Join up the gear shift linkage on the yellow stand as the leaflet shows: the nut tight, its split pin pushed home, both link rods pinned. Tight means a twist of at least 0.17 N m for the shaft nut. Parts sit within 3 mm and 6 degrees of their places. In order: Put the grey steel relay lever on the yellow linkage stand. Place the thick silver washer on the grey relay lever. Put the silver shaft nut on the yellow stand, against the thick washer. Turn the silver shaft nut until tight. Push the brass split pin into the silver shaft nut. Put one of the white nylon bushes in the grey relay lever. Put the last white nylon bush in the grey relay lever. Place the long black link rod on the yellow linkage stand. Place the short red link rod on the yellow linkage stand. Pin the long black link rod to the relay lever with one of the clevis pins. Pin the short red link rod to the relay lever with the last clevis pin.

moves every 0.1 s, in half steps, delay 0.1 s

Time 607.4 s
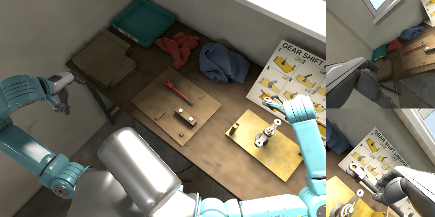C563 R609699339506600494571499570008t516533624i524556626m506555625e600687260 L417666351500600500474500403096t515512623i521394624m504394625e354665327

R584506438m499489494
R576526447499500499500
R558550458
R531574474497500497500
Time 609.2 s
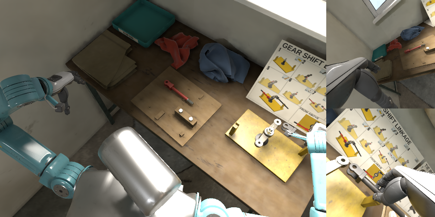C563 R626722325509599495570498572008t515533624i524555626m505555625e599699241 L417666351500600500474500403096t515512623i521394624m504394625e354665327

R492502506506496502500
R492502506
R491500508503500503500
R491500508503500503500
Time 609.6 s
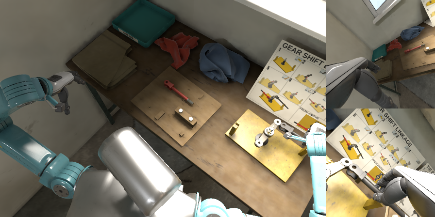C563 R625723326507600498568496573008t515533624i524555626m505555625e599700240 L417666351500600500474500403096t515512623i521394624m504394625e354665327

R492500506504500504500
R492502506504500504500
R493504507504500504500
R495502506504500504500
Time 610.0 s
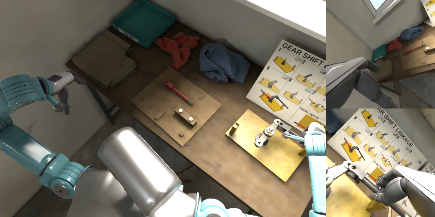C563 R623724328505600501568496573008t515533624i524555626m505555625e599700240 L417666351500600500474500403096t515512623i521394624m504394625e354665327

R493502505
R491502508503500503500
R489502509503500503500
R491500508503500503500
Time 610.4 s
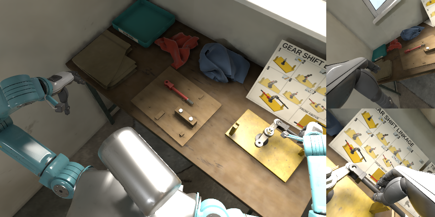C563 R622725330503600503568496573008t515533624i524555626m505555625e599700240 L417666351500600500474500403096t515512623i521394624m504394625e354665327

R493500505503500503500
hold
hold
hold
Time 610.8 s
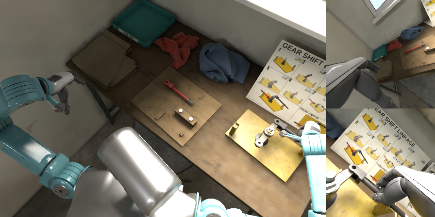C563 R621726331501600505568495573008t515533624i524555626m505555625e599700240 L417666351500600500474500403096t515512623i521394624m504394625e354665327

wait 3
R500498500
hold
R500500500501500501500
R500502500
R501502499
R500502500
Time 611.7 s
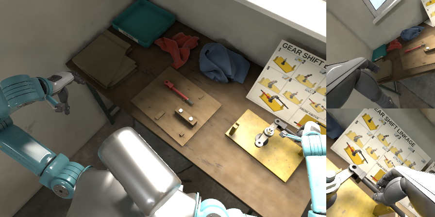C563 R621726331501600506568495573007t515533624i524555626m505555625e599700240 L417666351500600500474500403096t515512623i521394624m504394625e354665327

hold
R500498500
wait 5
Rt500519493i497491496
R500500500t500509497i499496498m500495497
Rt500499500i501500500m500500501
Ri501501500m500501500
Rt500499500i500502500m500502500
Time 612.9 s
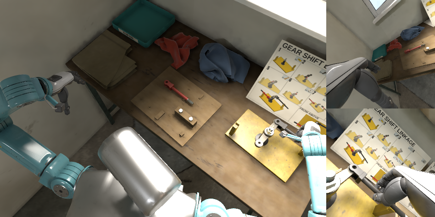C563 R621726331501600506568495573010t515531624i525556626m505556625e599700240 L417666351500600500474500403096t515512623i521394624m504394625e354664327

Rt500499500i500502500m500502499
Rt500497500i500503500m500503500
Rt500491500i500511500m500510500
Rt500492500i499511500m501511501
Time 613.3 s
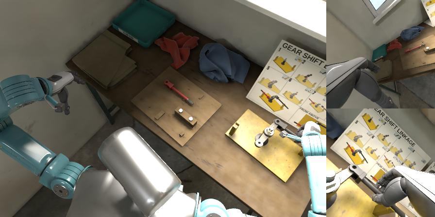C563 R621726331501600506568495573018t515527625i525561626m505560625e599700240 L417666351500600500474500403096t515512623i521394624m504394625e354665327

Rt500496500m501509500
Rt500501500
hold
hold
hold
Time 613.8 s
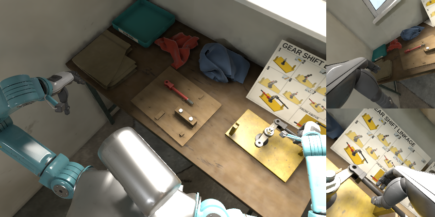C563 R621726331501600506568495573030t515524625i524569626m506569625e599700240 L417666351500600500474500403096t515512623i521394624m504394625e354665327

hold
R500490500
R501472499
R500454500497500500500
R499444499494500500500
R499442501492500501500
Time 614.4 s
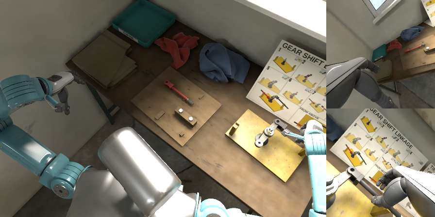C563 R621720330501600504568496573030t515525625i524569626m506569625e600698243 L417666351500600500474500403096t515512623i521394624m504394625e354665327

R502446504492500501500
R502462504493500499500
hold
R500496500
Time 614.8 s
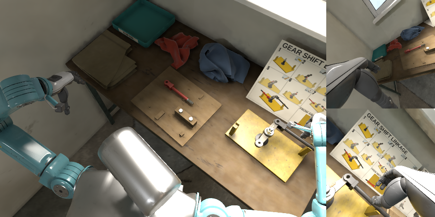C563 R621710331501600499568500573030t515525625i524569626m506569625e601695248 L417666351500600500474500403096t515512623i521394624m504394625e354665327

hold
hold
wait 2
R481496513t500502500i500499500
R458492527t500506499i500497500m500499500
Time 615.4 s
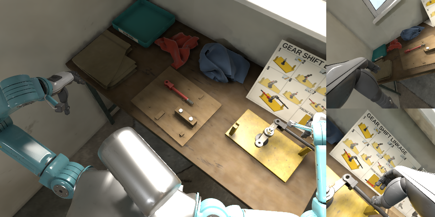C563 R620710331501600499568500573029t515525625i524569626m506569625e601695249 L417666351500600500474500403096t515512623i521394624m504394625e354665327

R430492540t500501500i500498500m500498500
R411492547
R403492553t500498500
R403490558500502500500e494468570 Le500500500
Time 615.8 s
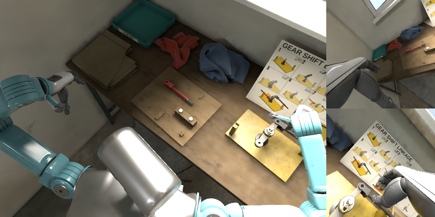C563 R605708339501600499568500573026t515527624i524567626m506567625e601693255 L417666351500600500474500403096t515512623i521394624m504394625e354664327

R403490561e489464576
R403492561e485466580
R402504560e480474583
R400514559e474478584
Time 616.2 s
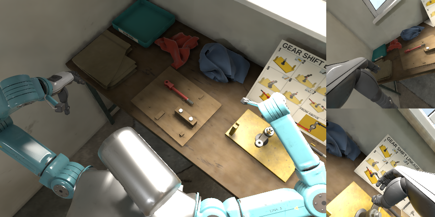C563 R583707353502600499569500572026t515526624i524567626m506567625e598685275 L417666351500600500474500403096t515512623i521394624m504394625e354665327

R401522557e470482583
R403524556501502501500e464484583
R406528555e460490582
R409530558e454496582
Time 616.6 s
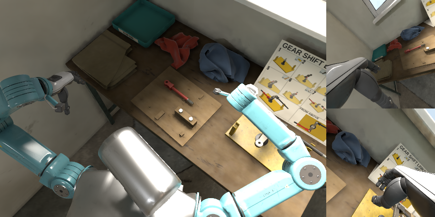C563 R563712365501600499570500572026t515526624i524567626m506567625e591682293 L417666351500600500474500403096t515512623i521394624m504394625e354665327

R410530559e447496581
R409528558e441498579
R408528555500500500500e435502576
R410528557e429500571
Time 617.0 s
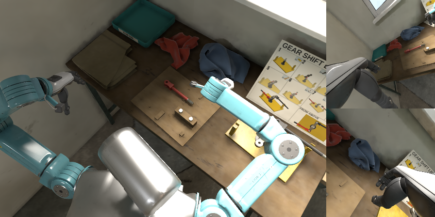C563 R544718377501600499570500571026t515526624i524567626m506567625e579681310 L417666351500600500474500403096t515512623i521394624m504394625e354665327

R408528555
R407534554
R404536554501502501500
R404536554
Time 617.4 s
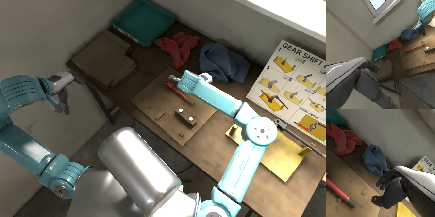C563 R525725389501600498570500571026t515526624i524567626m506567625e562683323 L417666351500600500474500403096t515512623i521394624m504394625e354664327

R408532552e405512544
R415532551e407512535
R433532542e422516527
R454532534e442520518
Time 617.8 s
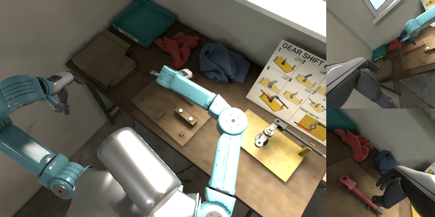C563 R509731398501600499571500571026t515526624i524567626m506567625e547685330 L417666351500600500474500403096t515512623i521394624m504394625e354664327

R477520520e468510509
Re489502504
R500502500
hold
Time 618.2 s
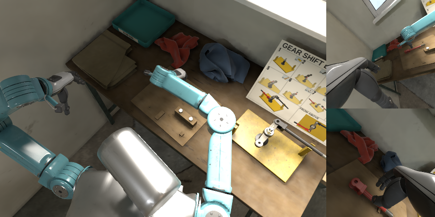C563 R504734401501600499571500571026t515526624i524567626m506567625e539688332 L417666351500600500474500403096t515512623i521394624m504394625e354664327

hold
hold
hold
R500514497
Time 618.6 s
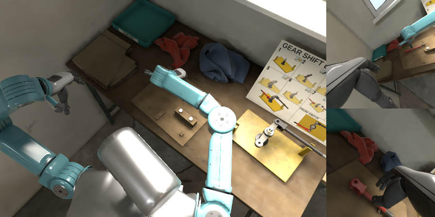C563 R504734401501600499571500571026t515526624i524567626m506567625e539688332 L417666351500600500474500403096t515512623i521394624m504394625e354664327

R498526496
R498536496
R497538497
R499536499
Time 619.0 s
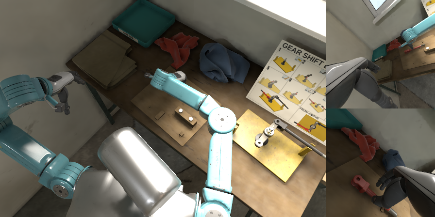C563 R504741401501600499571500571026t515526624i524567626m506567625e540691332 L417666351500600500474500403096t515512623i521394624m504394625e354664327

R499530499
R501518499
hold
R500500500
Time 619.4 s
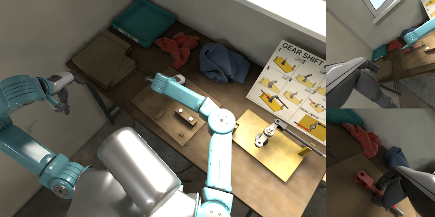C563 R504745400501600499571500571026t515526624i524567626m506567625e540694333 L417666351500600500474500403096t515512623i521394624m504394625e354664327

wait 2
Rt500505500i500494500m500496500
hold
Ri500494500m500496500
Rt500504500i500494500m500496500
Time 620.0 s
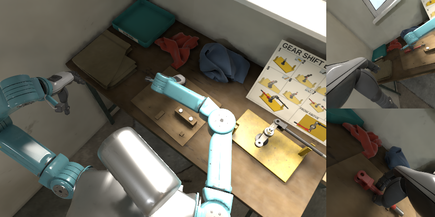C563 R504745400501600499571500571018t515530624i524562626m506564625e540694333 L417666351500600500474500403096t515512623i521394624m504394625e354664327

Rt500504500i500494500m500496500
Rt500504500i500494499m500496500
Rt500499500i500498499m500496500
Rm500496500
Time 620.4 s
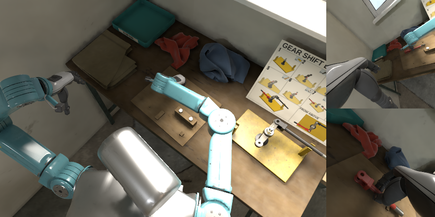C563 R504745400501600499571500571011t515532625i524558626m506559625e540694333 L417666351500600500474500403096t515512623i521394624m504394625e354664327

Rm500498500
Rt501509498i499495499m500499499
Rt501516496i498493498m500496498
Rt502521493i498490497m500493496
hold
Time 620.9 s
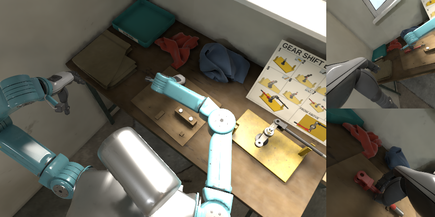C563 R504745400501600499571500571010t515533624i524557626m506558625e540694333 L417666351500600500474500403096t515512623i521394624m504394625e354664327

R500496500i498489496m500492496
R500482500t502518494
R500464500500498500500
R505452494501492499500
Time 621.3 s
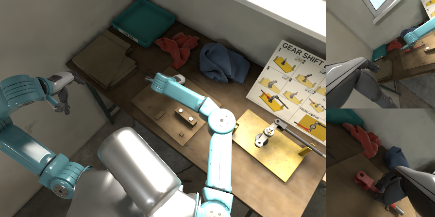C563 R504743400501600499571500571009t515534624i524557626m507558625e540692332 L417666351500600500474500403096t515512623i521394624m504394625e354664327

R513450488500482497500
R522458482499470499500e553470483
R530468476497460497500
R534474471497452497500
